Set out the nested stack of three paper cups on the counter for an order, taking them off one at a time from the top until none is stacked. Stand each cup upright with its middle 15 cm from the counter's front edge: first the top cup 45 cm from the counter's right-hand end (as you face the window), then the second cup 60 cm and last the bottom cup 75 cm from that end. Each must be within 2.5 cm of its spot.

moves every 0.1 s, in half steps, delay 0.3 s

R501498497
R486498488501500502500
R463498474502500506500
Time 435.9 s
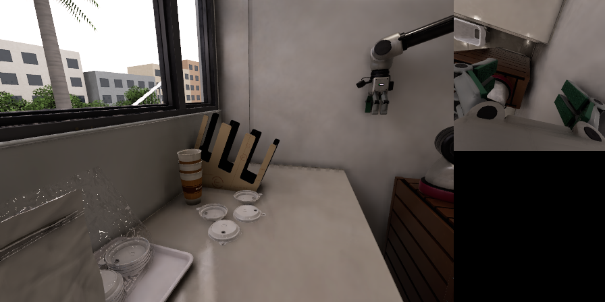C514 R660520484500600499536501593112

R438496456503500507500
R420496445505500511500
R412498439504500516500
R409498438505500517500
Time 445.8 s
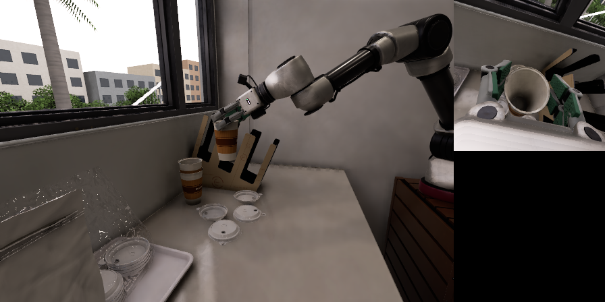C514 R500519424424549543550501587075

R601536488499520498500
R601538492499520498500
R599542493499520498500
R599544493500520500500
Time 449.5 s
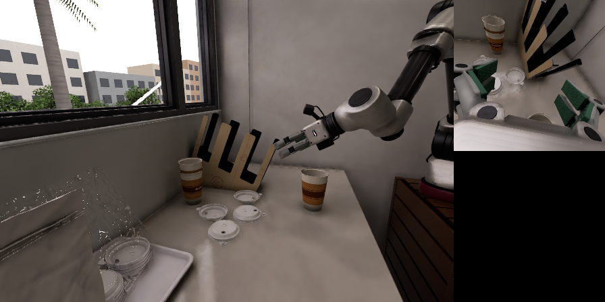C514 R545541418438552559569500572112

R393492514498474501500
R395496518497476499500
R396498520497478499500
R396500522498478501500
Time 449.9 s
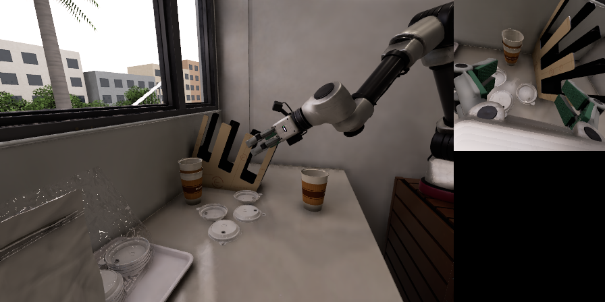C514 R522539420430554547556500583112

R397504524498480501500
R397506528500484500500
R400508531500490500500
R407510531
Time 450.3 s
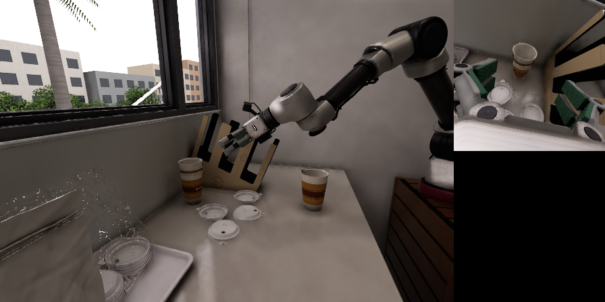C514 R499539425425556535543501590112

R418510528499498503500
R435508525
R457506520
R480502509
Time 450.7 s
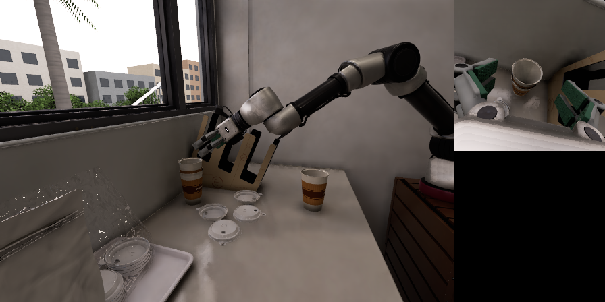C514 R478541431423557530537501593112

hold
R502498499
hold
hold
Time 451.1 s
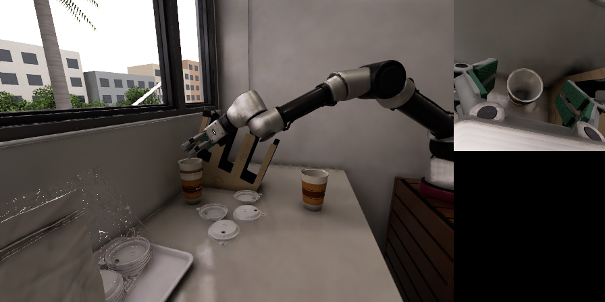C514 R470542434423556530537501593112

R492516506
R482534510
R477542512
R478536509
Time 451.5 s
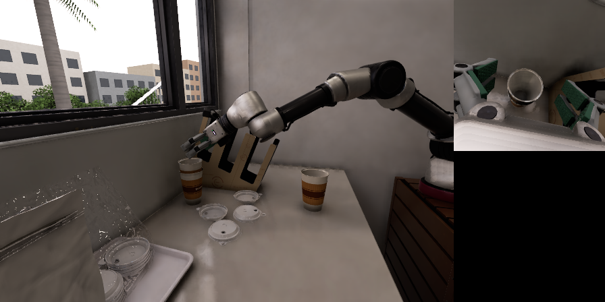C514 R470543434423556530537501593112

R482532510
R488522507
R494508507
R499500503
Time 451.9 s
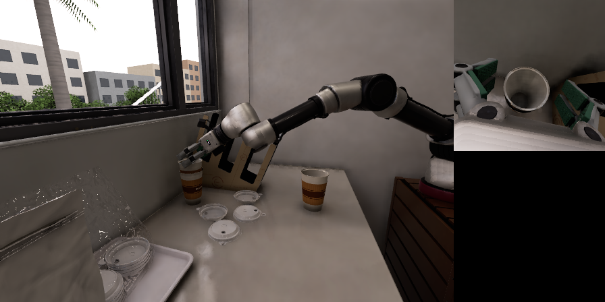C514 R465552436423556530537501593112

R503496501
hold
R503496501500500500463
hold
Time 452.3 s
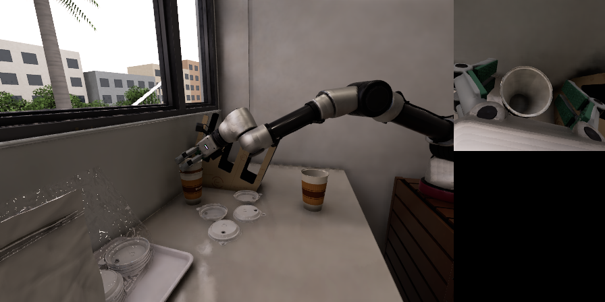C514 R463555437423556530537501593112

hold
hold
hold
hold
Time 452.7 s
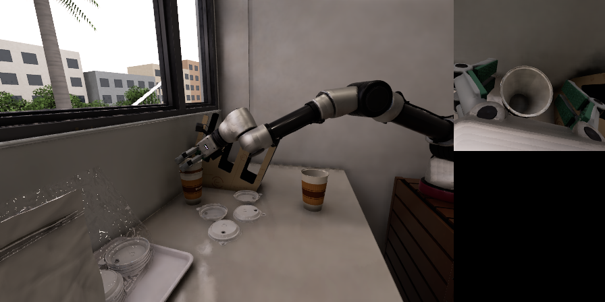C514 R463555437423556530537501593111

hold
R503496501
R503492501
hold
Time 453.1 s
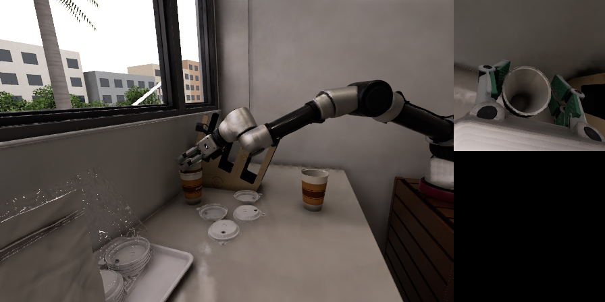C514 R463555437423556530537501593079

R504490498
R504490498
R504490498
R503490501
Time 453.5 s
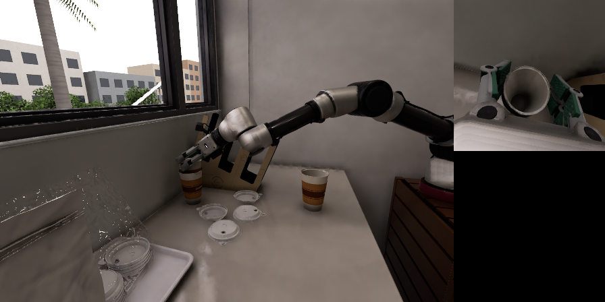C514 R463554437423556530537501593076

R503488501
R503486501
R502480499
R502474499
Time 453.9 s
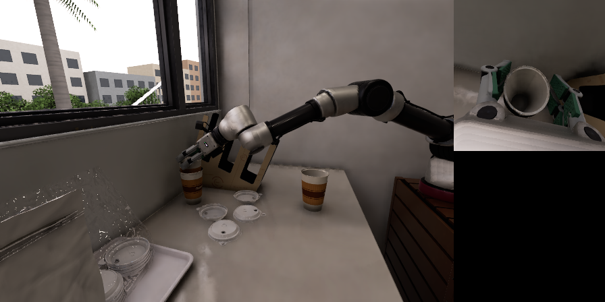C514 R463553437423556530537501593076

R503474501
R503480501
hold
R504496498
